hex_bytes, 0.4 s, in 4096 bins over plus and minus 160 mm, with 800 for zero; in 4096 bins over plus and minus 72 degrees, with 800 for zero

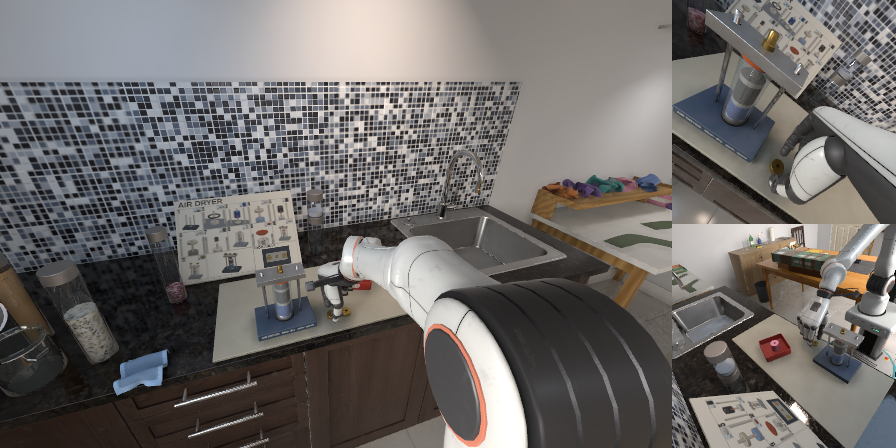R -12 585 599, 0 100 0, -36 0 93, 22, tips 21 36 177, 21 97 179, 9 62 105, -14 57 94, -30 56 84. Camera 618, 0 46 89, 100 0 0

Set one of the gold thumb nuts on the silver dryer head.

7F97F487F800800800D73800800800800800800800800800800800800800800800
